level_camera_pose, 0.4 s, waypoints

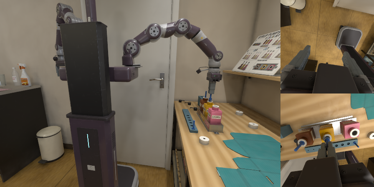R 462 187 825, 0 100 0, -19 0 -98, 8. L -643 94 1104, 0 100 0, 98 0 -19, 94. Base. Camera 394, 0 23 97, 100 1 0
R615547456500600500481500402008 L339524526500600500598500481094 B500500500

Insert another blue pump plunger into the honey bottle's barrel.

R615552456500600500481500402000
